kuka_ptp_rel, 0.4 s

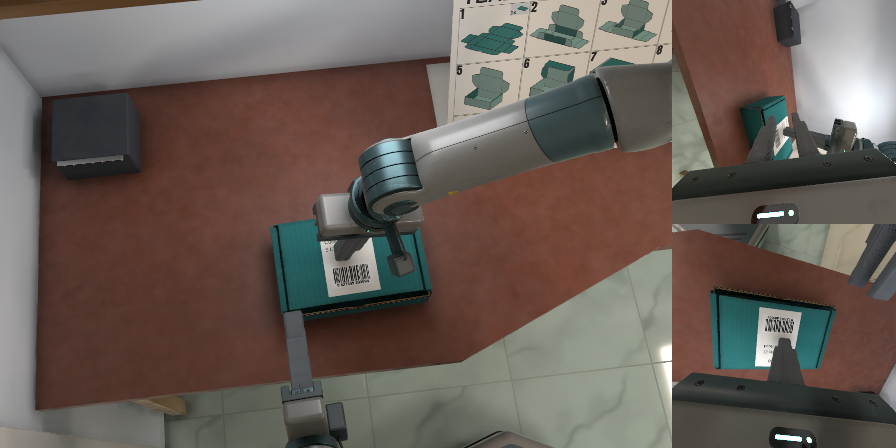R joints 89 -1 -112 76 -86 56 92, 628 147 91, 6 21 -98, 27 94 21, 0. L joints -4 51 -26 137 -1 -49 138, 541 257 141, 88 -24 -41, 39 -11 91, 30. Torso joints 834. Base. Camera 360 283 1072, 30 -14 -94, -42 -91 0

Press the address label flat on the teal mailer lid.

R: PTP_REL {A1 -1.03, A2 -0.33, A3 -0.72, A4 0.32, A5 -1.29, A6 -0.89, A7 1.18}
R: GRIP(0.3)
L: PTP_REL {A1 0.13, A2 -0.03, A3 -0.07, A4 -0.15, A5 0.08, A6 0.04, A7 -0.03}
